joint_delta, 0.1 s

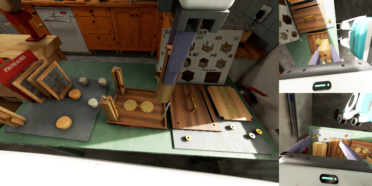R joints 36 107 -3 123 121 -109 32, 260 -404 294, 0 0 -100, 0 100 0, 128. L joints 132 5 -95 88 -49 92 -8, 341 -44 326, 0 1 -100, -100 0 0, 36. Torso joints 355. Base. Head 6 53. Camera 144 7 496, 60 6 -80, 10 -99 0

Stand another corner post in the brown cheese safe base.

R499500501499501500500500 L501471493478504487498490 E500500
